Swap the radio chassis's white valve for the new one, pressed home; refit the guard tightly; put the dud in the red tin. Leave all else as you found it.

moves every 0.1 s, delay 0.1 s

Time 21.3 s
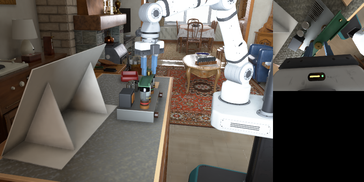C520 R512564464500600500589500546037e593489508

R500499500500561500500
R500500501500561500500
R500500501500561500500
R500500500499561500500
R500499500499561500500
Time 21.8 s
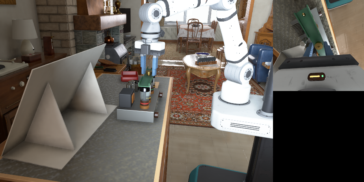C520 R512564464500600500581500441037e593489508

R500500500500561500500
R500500500500560500500
R500500500500560501500
R500500500500561501500
R501499500500561500500
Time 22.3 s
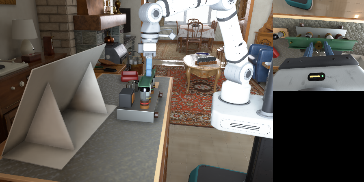C520 R512564464500600500485500401037e593489508

R500500500499561500500
R500500500499561501500
R500500500500561501500
R501499500500561500500
R500500500499561500500
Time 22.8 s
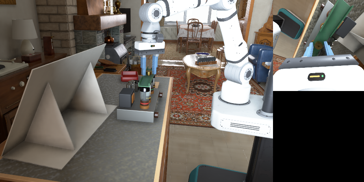C520 R512564464500600500405500469037e593489508

R500500500499560501500
R500500500500560501500
R500500500500557500480
R500500500500539500500
R500499500500514500500
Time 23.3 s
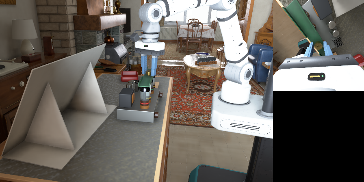C520 R512564464500600500425500567030e593489508

R500499500500480500500
R500499500500454500500
R500499500500441500500
R500499500500439500490
R500499500501439500500
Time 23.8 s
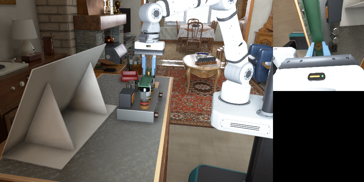C520 R513564464500600500401500514025e593489508

R500499500501438500500
R500499500501438499500
R500499500501439499500
R500499500501439500500
R500499500501439500500
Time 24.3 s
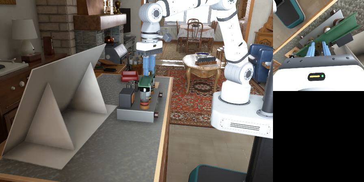C520 R512564464500600500443500418025e593489508

R500499500501438499500
R500499500501438499500
R500499501501439500500
R500499501501439500500
R500499501501439500500
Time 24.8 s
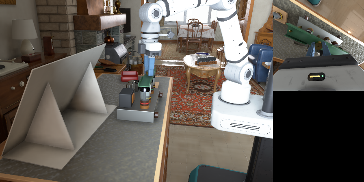C520 R512564464500600499548499412025e593489508

R500499501501439500500
R500499501501438500500
R500499501501438500500
R500499501501439500500
R500499501501439500500
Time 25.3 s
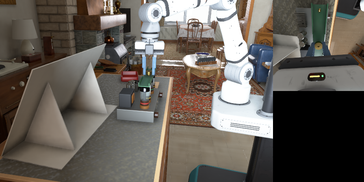C520 R513564464500600499600500504025e593489508

R500499501501439501500
R500499501501439501500
R500499501501438500500
R500499501501438500500
R500499501501439500500
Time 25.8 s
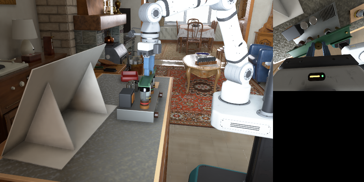C520 R513564464501600499541500591025e593489508

R500499501501443500500
R500499500501463500500
hold
hold
hold
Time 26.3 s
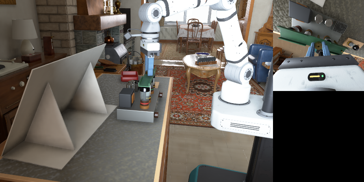C520 R513564464501600500477501597025e593489508

hold
R500499500500500501515
R500499500500504501512
R500499501501525500500
R500500500501547500500
R500501500500559500500
R500500500500561500500
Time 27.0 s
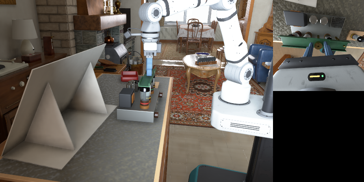C520 R512563464500600500511500599037e593489508

R500500501500561500500
R500500500500561501500
R501500500500562501500
R501499500499562501500
R500500500499561500500
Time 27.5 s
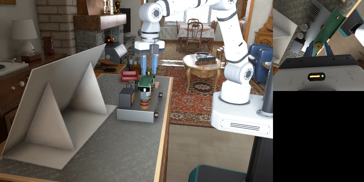C520 R512564464500600500589500545037e593489508

R500500500500561500500
R500500500500561500500
R500500500500561500500
R500500500499561500500
R500500500500558500480
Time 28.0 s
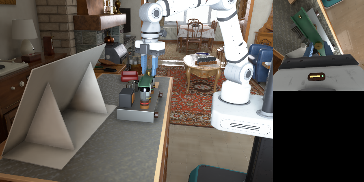C520 R513564464500600500573500432037e593489508

R500500500500539500500
R500500500500514500500
R500500500500480500500
R500500500500453500500
R500500500500440500500
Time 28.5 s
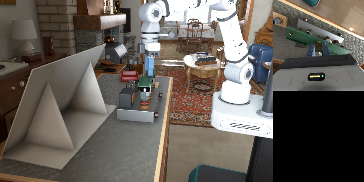C520 R512564464500600500536500407025e593489508

R500500500500438500500
R500500500500438500500
R500500500501438500500
R500500501501438500500
R500500501501438500500
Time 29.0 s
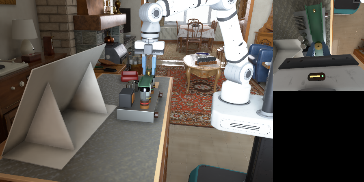C520 R512564464500600500599500490025e593489508

R500500501501438500500
R500500501501438500500
R500499501501437500500
R500499501501437500500
R500498500501438500500
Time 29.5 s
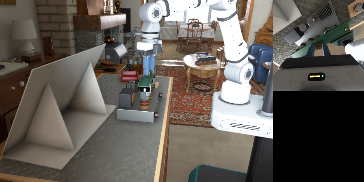C520 R512564464500600499552501585025e593489508

R500497500501442500500
R500497500500463500500
R500498500500486500500
hold
hold
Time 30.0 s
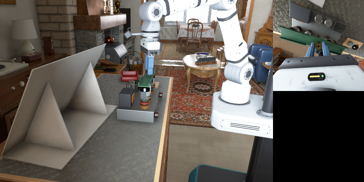C520 R512563464500600500477500597025e593489508

R500491496
R499482489500503500500
R495477474500512500500
R493479460500522500500
R491484455500534500500
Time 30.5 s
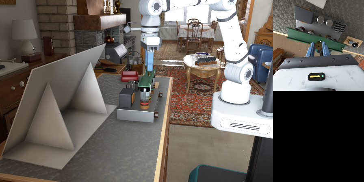C520 R512557459500600500484500599025e592491506

R492490455499544500500
R492498455499549501500
R492505456499549501500
R493513458499549500500
R493520461499550500500
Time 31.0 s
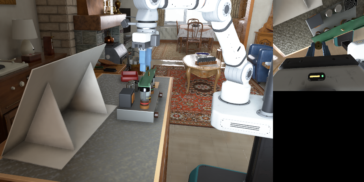C520 R507553435500600500556500583025e581502491

R493526465500550500500
R494530468500550500500
R495534472499550501500
R496536475499549501500
R497538478499549501500
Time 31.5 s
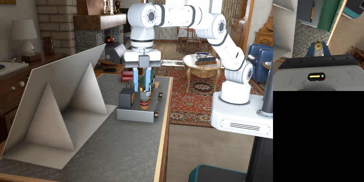C520 R504567417500600500600500507025e574518478

R496541481499549500500
R497543485499543500500
R498543488500535500500
R499538492500522500500
R499530496500511500500
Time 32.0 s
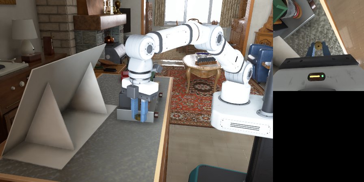C520 R502589408500600500575500434025e570528472

R500521500
R500514500
R500508500
hold
hold
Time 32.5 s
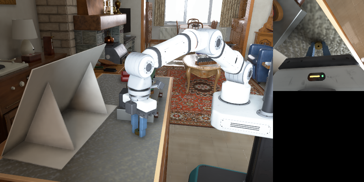C520 R502599407500600500568500427025e569531470

R500501500500500500517
hold
hold
hold
hold
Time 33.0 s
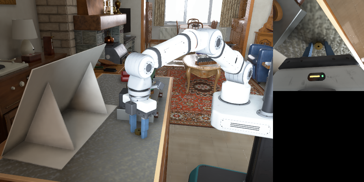C520 R502600407500600500568500427042e569531470

hold
R500493501
R500480501
R501464502500499500500
R501452505500496500500
R502446510500493500500
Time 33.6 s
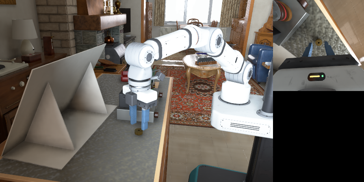C520 R502589408500600500569500428042e570529471

R503446516500490500500
R505448523500488500518
R506452530500487500500
R507457537500487500500
R508463543501487500500
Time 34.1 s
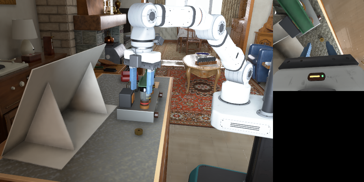C520 R504563419500600499582500443057e574518478

R509470548501487500500
R510477551501487499500
R510484554500487499500
R510490555500487500500
R510496556501487500500
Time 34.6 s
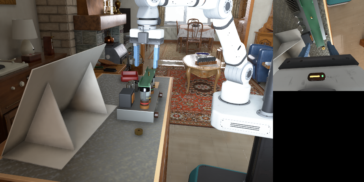C520 R508551442500600500592500462060e584498496

R510502556501488500500
R509507551501490500500
R508509544500493500500
R507510533
R504509523501499499500
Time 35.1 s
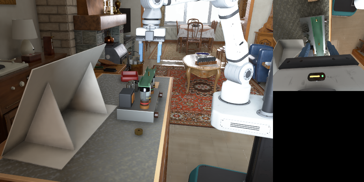C520 R514553471500600499598500481060e597487512

R502506514
R501503506
R501501502
hold
hold
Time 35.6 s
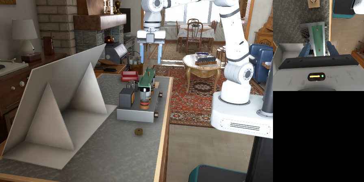C520 R515555476500600500598500481060e599485515

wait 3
R500509500
R500518500
R500520500
R499515499
R500513500
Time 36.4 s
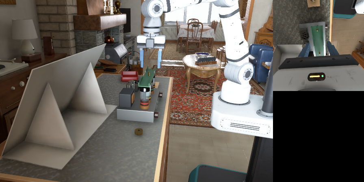C520 R515561476500600500598500481060e598486514

R500511500
R500507500
R500502500
hold
R500499500500499501470
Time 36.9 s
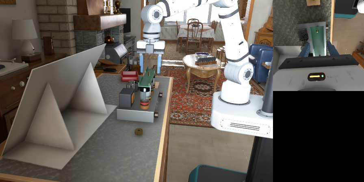C520 R515565476500600500598500481060e597486514

hold
R501500500500500500500
hold
R500500500
hold
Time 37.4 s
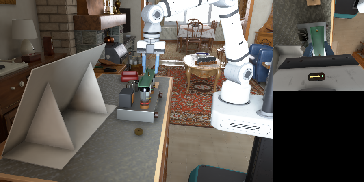C520 R515565476500600500598500481040e598486514

R500498500
R500489500
R500480500
R500478500
R500483500
R500490500
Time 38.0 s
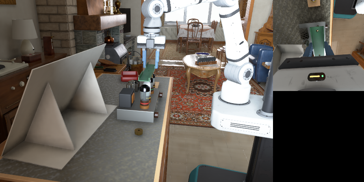C520 R515559476500600500598500482040e598486514

hold
hold
hold
R494498510
R488496522499501500500
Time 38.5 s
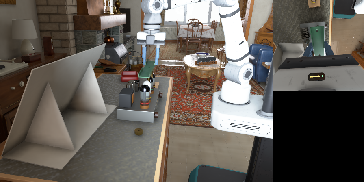C520 R515556476500600500598500482040e599485514

R481499534499503500500
R477504540500505500500
R474512542500506500500
R474519542500506501500
R476525540500506501500
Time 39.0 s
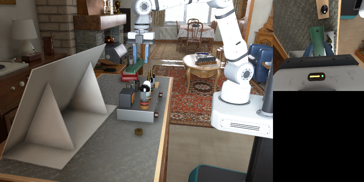C520 R503559495500600499597500474040e593487519

R479529537500507501500
R480533534499507501500
R481537532499507501500
R483540528499506500500
R486542523500506500500
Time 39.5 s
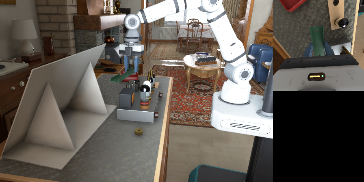C520 R493576513499600498593500463040e583492524

R490540517500505501500
R494536511500503501500
R497528505
R498522502
R500516501
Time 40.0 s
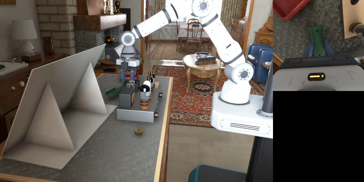C520 R489594520499600498590500457040e574497527

R501512500
R500506500
R500502500
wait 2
R500502500499500500517
hold
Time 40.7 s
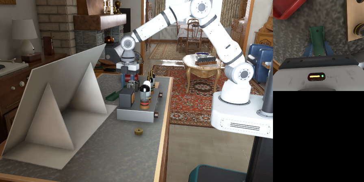C520 R489599520499600499590500457040e572499527

hold
hold
R501500499500500501500
hold
R501493499
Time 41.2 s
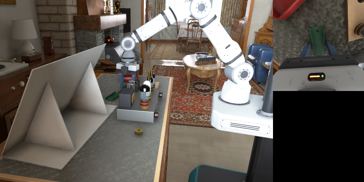C520 R489599520499600498590501457056e572499527

R500482499
R502468496500502501500
R506459490500506503500
R511454483500511505500
R514454478501517507500
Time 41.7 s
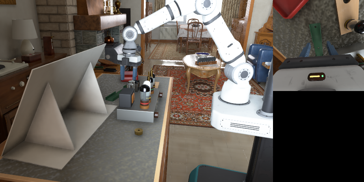C520 R490586517496600499588503452057e578495526

R516457474500521509500
R517460471499523511500
R519464468498524511481
R520467465497524511500
R520471461496524512500
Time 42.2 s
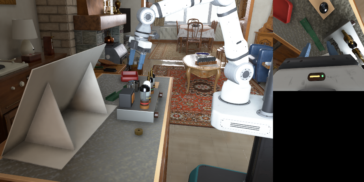C520 R499565503478598503561516422053e597485523

R521475459495524512500
R522480457494524512500
R521486455493523512500
R520492453492523513500
R519498452491522513500
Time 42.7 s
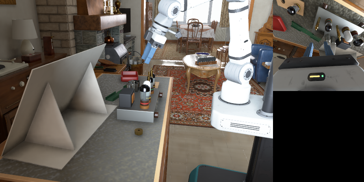C520 R510554480459591507519516403038e613480520

R517506452490521512500
R514513453490519511500
R510517457492514509500
R506519464495509506500
R502518474497505503500
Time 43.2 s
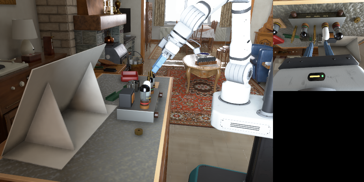C520 R517559457445583510485502401038e614481513

R500515483498502502500
R499509490
R500505495
hold
R500500499
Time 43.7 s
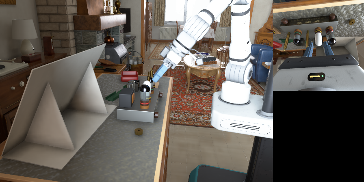C520 R517565450443582511482500402038e611483506

hold
hold
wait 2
R494507501
R489514502
R488516502
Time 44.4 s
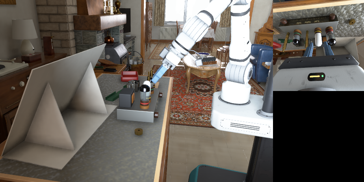C520 R516566450443582510482500402038e610484506

R491513502
R493510502
R493511502
R493511501
R493510501
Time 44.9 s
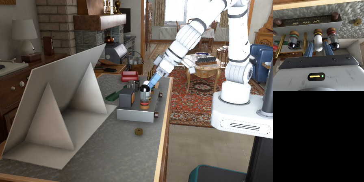C520 R511573451444582510482500402038e606486503

R493510501
R493509501
R496506501
hold
hold
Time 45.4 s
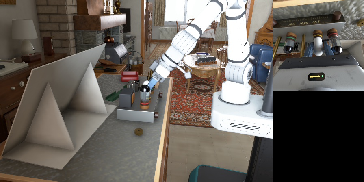C520 R508578451443582510482500402038e603487502

R500499500500501500482
hold
R500500500500500500500
R500500500
hold
